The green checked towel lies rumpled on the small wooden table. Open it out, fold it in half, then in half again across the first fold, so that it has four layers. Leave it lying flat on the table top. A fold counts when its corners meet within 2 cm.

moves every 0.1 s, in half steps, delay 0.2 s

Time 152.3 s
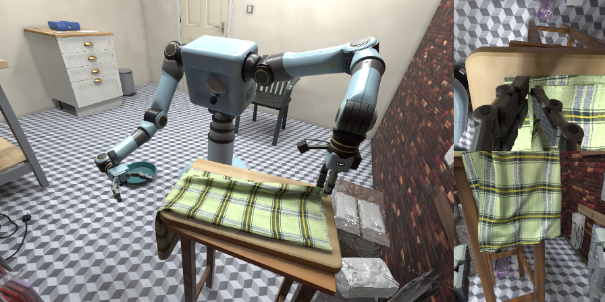C533 R428641396578500437437500422104e419619500 L578603362500600500471500404002e608522432

hold
hold
L512514503
L522528505500500500511
L520526504
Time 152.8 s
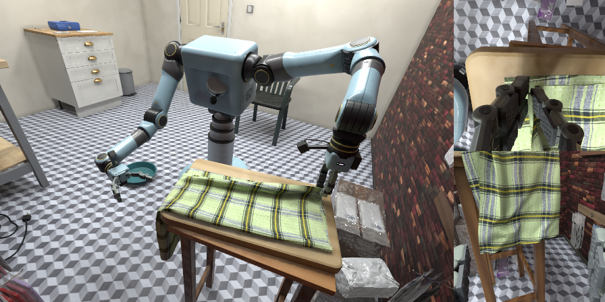C533 R428641396578500437437500422104e419619500 L578603362500600500471500404002e609524432

L509512504501500498520
L500494500
L497482497500500500500
L495464491
L491450485
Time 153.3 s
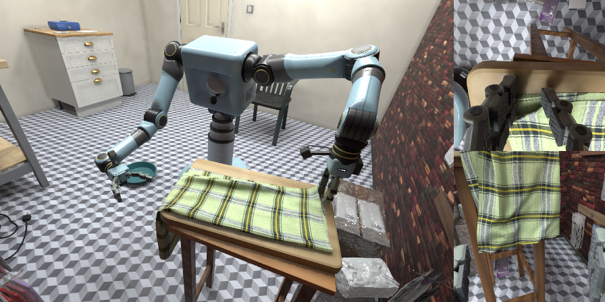C533 R428641396578500437437500422104e419619500 L581607362501600500471500404025e610526433

L481440479495500502500
L473438471490500502500
L468438467488500504500
L466444466488500504500
L481464479492500503500
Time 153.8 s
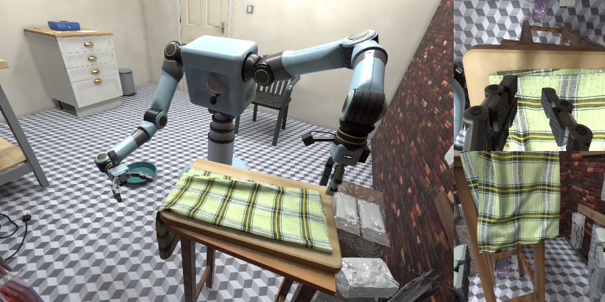C533 R428641396578500437437500422104e419619500 L576593357499600495471495404025e603514431

L494486493
hold
hold
L485528479504498500497
L473556456510498498495
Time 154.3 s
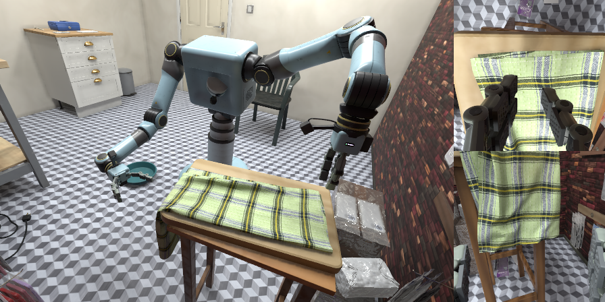C533 R428641396578500437437500422104e419619500 L573586353497600491472491405025e600510431

L466568447510500496500
L468564452510500498500
L476562464505500498500
L484556476
L494532489
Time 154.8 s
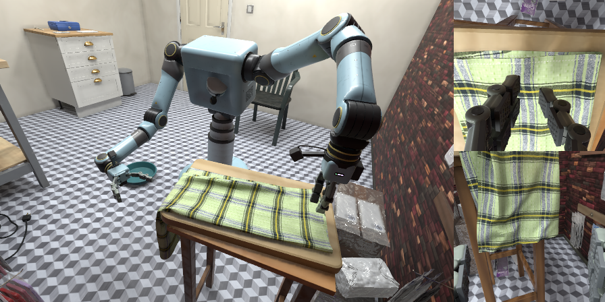C533 R428641396578500437437500422104e419619500 L565603341500600500472500404020e574513413

L499508497
hold
hold
L500500500
L500504500
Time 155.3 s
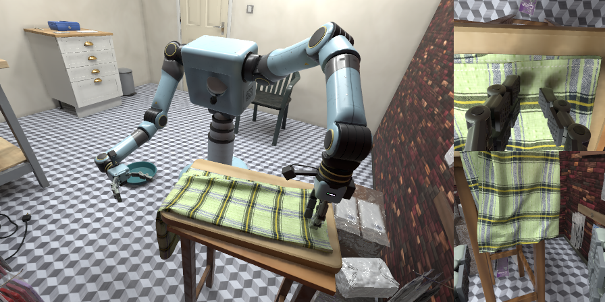C533 R428641396578500437437500422104e419619500 L564607340500600499472499404020e572515411

L500508500
L502510501
L501510503
L499510502
L500510500
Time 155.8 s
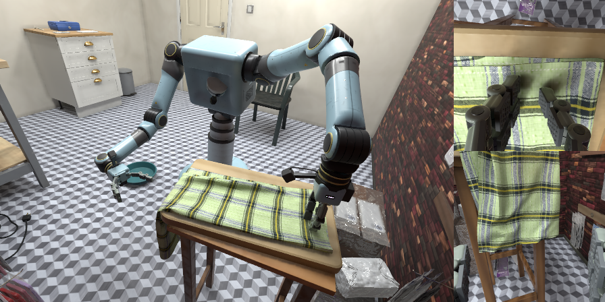C533 R428641396578500437437500422104e419619500 L564610339500600499472499404020e572516411

L500498500
hold
hold
hold
hold
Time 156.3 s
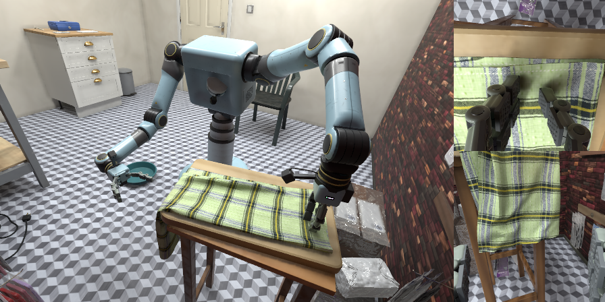C533 R428641396578500437437500422104e419619500 L564609339500600499472499404020e572516411

hold
L502500496
L503500488
L503500484
L502498486
L501490492
L504476500
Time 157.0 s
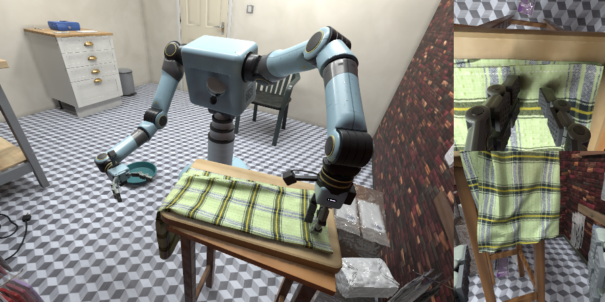C533 R428641396578500437437500422104e419619500 L564609337500600500472500404020e569519409

L515446517
L525426528
L519446523
L507482509
hold
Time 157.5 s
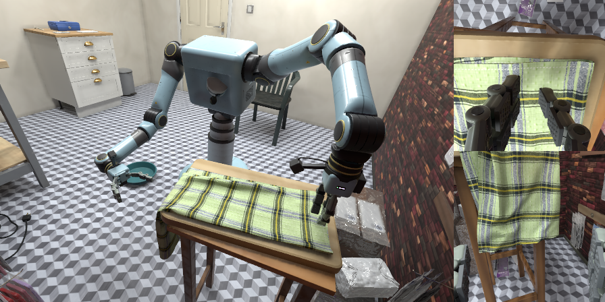C533 R428641396578500437437500422104e419619500 L568597340500600499472499404020e577512415

hold
L499496502
R500490500e500490500 L500488500e499492502
R500474500e498474499 L502474501e498480504
R500458500e499456497 L501460503499500502500e497466503
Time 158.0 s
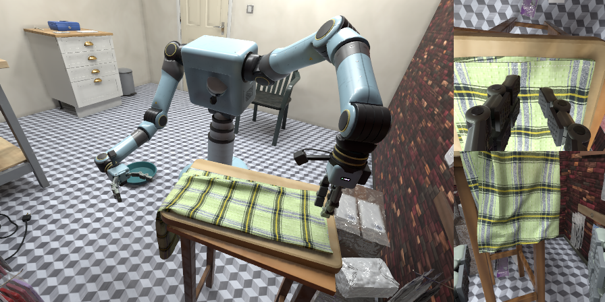C533 R428640396578500437437500422104e419619500 L568596340500600499472499404020e577511415

R500450500499500502500e498448499 L501450503e496460505
R500446500e500448500 L500446500e494458504
R499450502e500450500 L500450500e492460503
R499456502e499448497 L500456500e492462503
R500460500e497446497 L499460502e495462502
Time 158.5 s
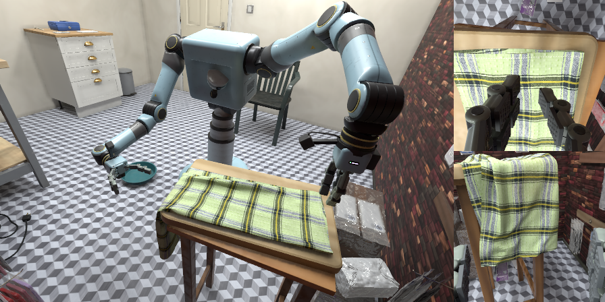C533 R428627395578500437437500422104e419606500 L568583340499600499472499404020e575501416

R502460501e498446495 L500460500e495464502
R501458503e497446497 L502458501e495464502
R499458502e497444497 L502458501e495462502
R500458500500500500500e496442494 L500458500e493462501
R500460500e496442494 L499460502e493464501
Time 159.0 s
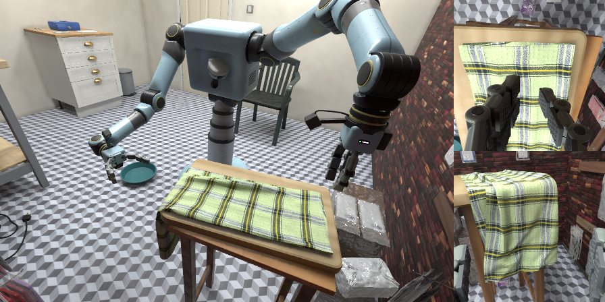C533 R428616396578500437437500422104e419591499 L568572340499600499472499404020e574491417

R502464501e497442492 L500464500e493466501
R501474503e492436488 L500474500e492472499
Re494458489 L500488500501500498500
hold
R500504500503500499500
